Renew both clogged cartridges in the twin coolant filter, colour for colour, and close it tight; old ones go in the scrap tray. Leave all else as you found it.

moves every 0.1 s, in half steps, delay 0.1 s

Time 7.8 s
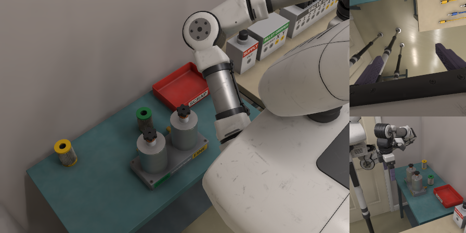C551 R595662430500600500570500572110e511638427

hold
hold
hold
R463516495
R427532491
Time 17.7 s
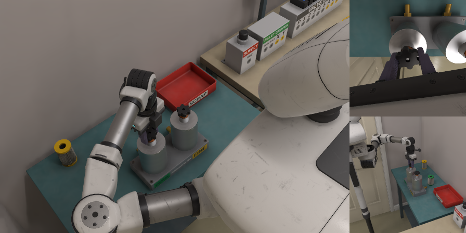C551 R471723414500600500551500586040e453672325

R503500500500390500500
R503500500500390500500
R504500501500388500500
R503500503500396500500
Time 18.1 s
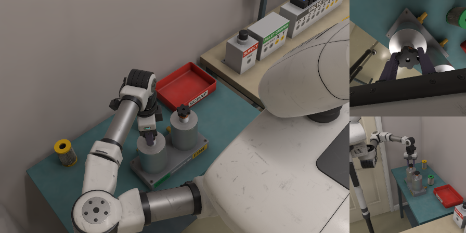C551 R471723413500600500478500598040e454666324

R503500503500432500500
R503500503500472500500
hold
hold
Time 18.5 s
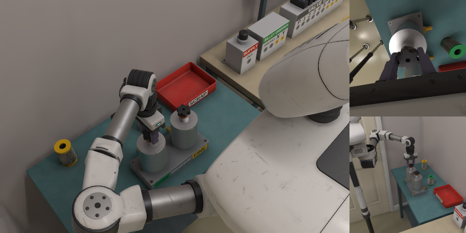C551 R471723413500600500434500575040e455662324

R503500503500456500500
R503500503500412500500
R503500503500390500500
R503500503500388500500
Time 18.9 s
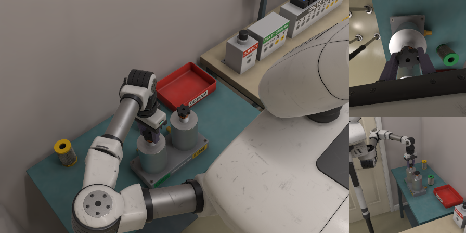C551 R471723413500600500416500554040e456660324

R502500504500386500500
R502500504500386500500e502490504
R502500504500388500500e497506503
R500500503500388500500
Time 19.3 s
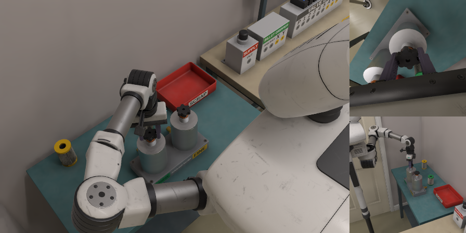C551 R471723413500600500402500479040e458654324

R500500503500386500500e500496503
R500500503500386500500e497504503
R500502503500386500500
R500502503500386500500e497506503
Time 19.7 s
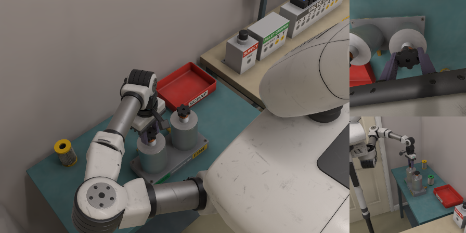C551 R471723413500600500446500416040e458654324

R499502502500386500500e497508500
R499502502500388500500
R499502502500388500500e499500502
R499502502500394500500e497506500
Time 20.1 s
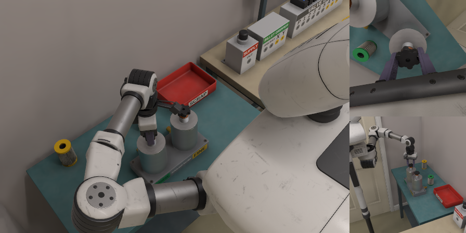C551 R471723413500600501521501402040e458653325

R499502502500430500500
hold
R500502500500494500500
hold
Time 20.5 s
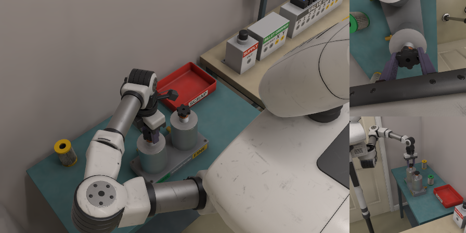C551 R471723414500600500566501425040e458654325

hold
R500502500500502500514
hold
hold
hold
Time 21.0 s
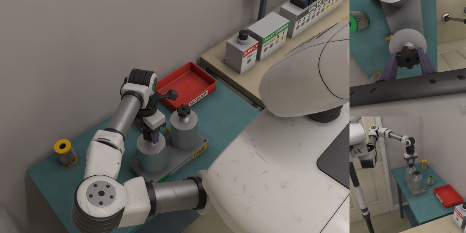C551 R471723414500600500566501425041e458654325

hold
R500500500500500500500
R500500500500524500500
R500500500500566500500
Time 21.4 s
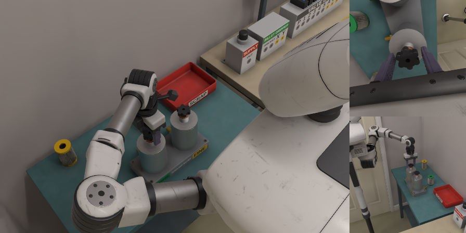C551 R471723413500600500565500424054e458654325

R500500500500600500500
R500500500500614500500e488540498
R500500500500616500500
R500500500500616500500
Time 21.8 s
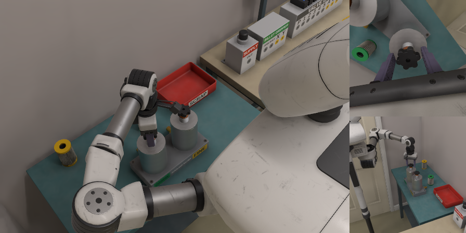C551 R471723413500600500513500401054e456659325

R498500499500616500500
R500500500500616500500
R500500500500616500500e493532502
R500500500500616500500
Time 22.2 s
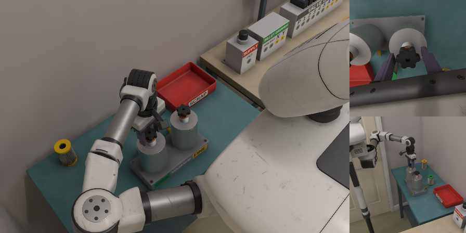C551 R471723414501600500430501429054e454666325

R500500500500614500500
R500500500500614500500
R500500500500616500500
R500500500500616500500e495532506
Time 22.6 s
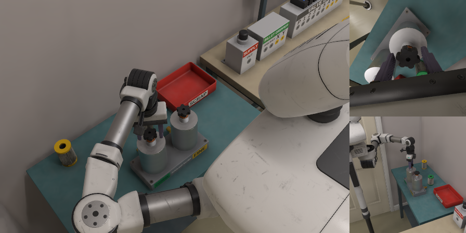C551 R471723414501600500400501501054e453671325

R500500500500616500500
R500502500500614500500
R500502500500614500500
R500500500500616500500e501488498
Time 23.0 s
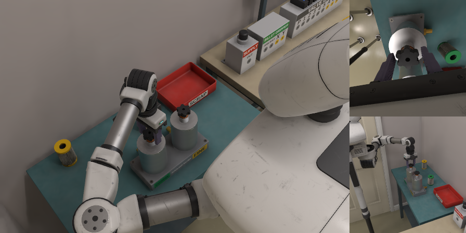C551 R471723414500600500431500573054e452677326

R500500500500616500500
R500500500500616500500
R500500500500616500500
R499500502500616500500e500496500
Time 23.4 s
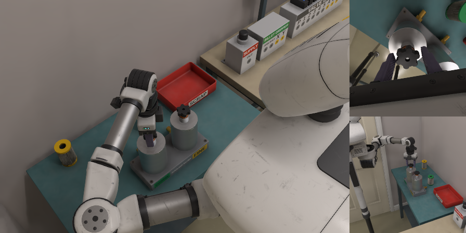C551 R471723414500600500505500600054e452677326

R500500500500614500500e503478497
R500500500500614500500
R500500500500616500500
R500500500500616500500
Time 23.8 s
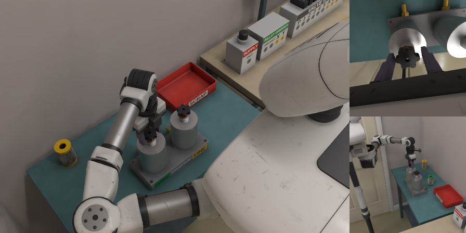C551 R471723414500600500575500566054e453676326

R500500500500592500500
R500498500500548500500
hold
hold
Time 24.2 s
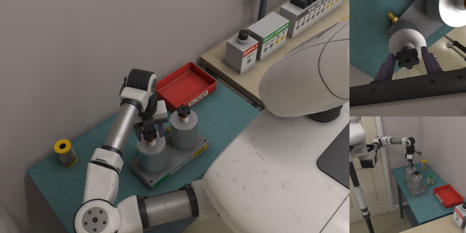C551 R471723414500600500598500520054e452679326

hold
R500500500500500500460
R500500500500500500460
R500500500500500500460
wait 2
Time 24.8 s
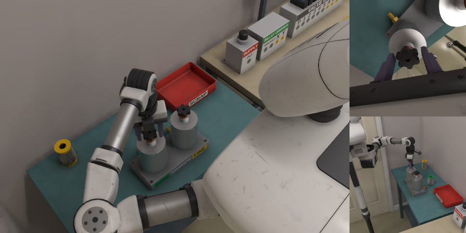C551 R471723414500600500598500520050e452679326

R500500500500500500460
R502500501500500500490
R502500501500500500490
R502500501500476500490
R500500500500434500500
